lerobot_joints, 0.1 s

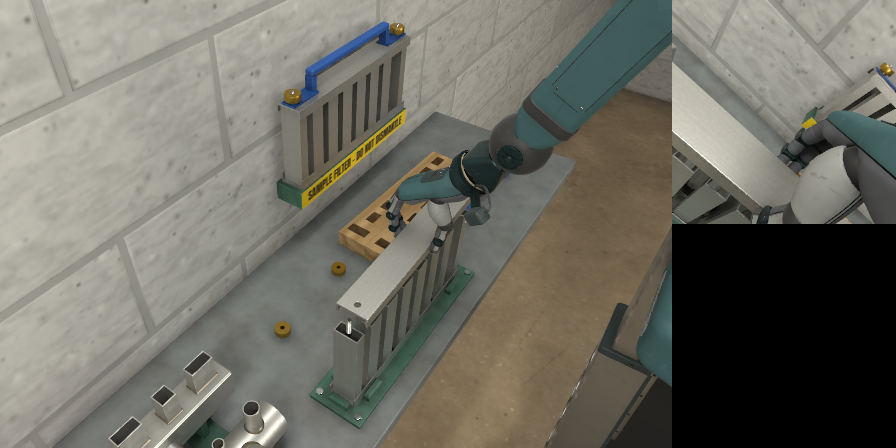R joints 90 16 138 -12 0, 73 -432 239, 0 0 -100, 0 -100 0, 44, tips 16 17 125, 22 76 125, 4 76 126. Torso joints 803. Base. Camera 671 -172 844, -61 -42 -67, -57 82 0
{"j1.pos": 90.4, "j2.pos": 16.5, "j3.pos": 138.1, "j4.pos": -11.6, "j5.pos": -0.3, "grip.pos": 46, "thumb_x.pos": 16.0, "thumb_y.pos": 16.6, "thumb_z.pos": 124.6, "index_x.pos": 21.7, "index_y.pos": 75.7, "index_z.pos": 125.4, "middle_x.pos": 4.3, "middle_y.pos": 76.3, "middle_z.pos": 125.6, "t1.pos": 802.8, "forward.pos": 0.0, "left.pos": 0.0, "turn_left.pos": 0.0}

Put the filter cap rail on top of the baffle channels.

{"j1.pos": 90.7, "j2.pos": 16.1, "j3.pos": 138.1, "j4.pos": -11.3, "j5.pos": -0.4, "grip.pos": 31, "thumb_x.pos": 20.0, "thumb_y.pos": 57.6, "thumb_z.pos": 110.5, "index_x.pos": 20.0, "index_y.pos": 48.6, "index_z.pos": 118.2, "middle_x.pos": 3.9, "middle_y.pos": 61.2, "middle_z.pos": 121.4, "t1.pos": 803.0, "forward.pos": 18.5, "left.pos": 0.0, "turn_left.pos": 0.1}
